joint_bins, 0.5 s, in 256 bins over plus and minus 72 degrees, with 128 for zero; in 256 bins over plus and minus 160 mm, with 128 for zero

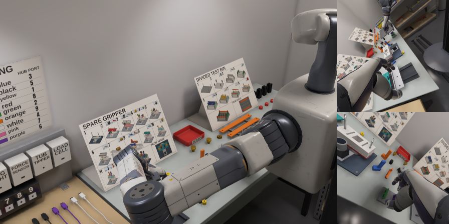R joints -5 46 -39 130 -1 -72 57, 371 -197 74, 0 -1 -100, 100 0 0, 31, tips 15 15 124, 15 78 125, 6 43 74, -10 40 66, -21 39 60. L joints 48 76 -69 108 110 -56 -68, 415 296 169, 0 0 -100, -9 100 0, 65, tips 15 -7 125, 24 -87 126, 7 -86 126, -10 -40 66, -21 -39 59. Torso joints 817. Base. Camera -325 947 1059, 63 -60 -50, -69 -72 0

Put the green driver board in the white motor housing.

126 126 127 122 125 133 129 83 128 128 128 128 128 128 128 128 128 128 128 128 128 128 128 128 128 128 128 128 128 128 170 128 128 128 128 128 128 128 128 128 128 128 128 128 128 128 128 128 128 128
